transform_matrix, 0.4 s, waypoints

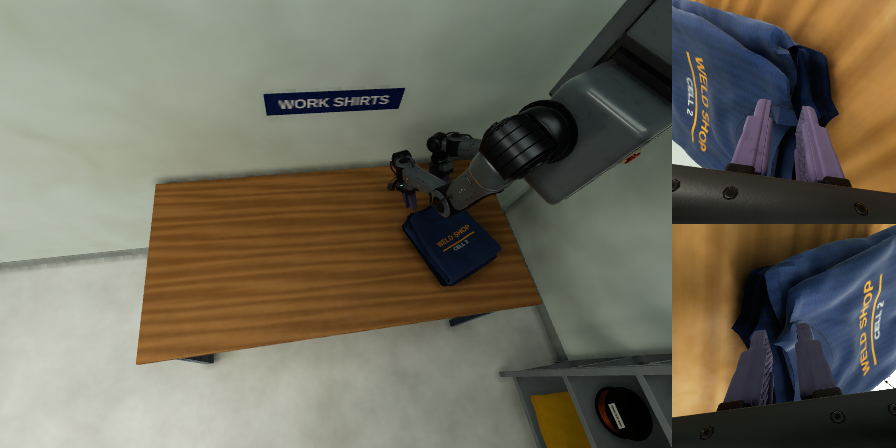R 249 -96 120, -65 0 -76, -76 1 65, 24. L 249 91 120, -65 0 -76, 76 0 -65, 24. Base. Camera -101 795 1271, 34 -29 -89, -53 -85 8
right matrix: -0.004 -0.762 -0.647 0.249 -1.000 0.006 0.000 -0.096 0.004 0.647 -0.762 0.120; gripper: 0.024
left matrix: -0.002 0.761 -0.649 0.249 1.000 0.002 -0.001 0.091 0.000 -0.649 -0.761 0.120; gripper: 0.024
base: 0.000 0.000 0.000

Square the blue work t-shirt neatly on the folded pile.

right matrix: -0.004 -0.801 -0.599 0.250 -1.000 0.005 0.001 -0.096 0.002 0.599 -0.801 0.133
left matrix: -0.002 0.799 -0.601 0.249 1.000 0.003 0.001 0.091 0.002 -0.601 -0.799 0.133
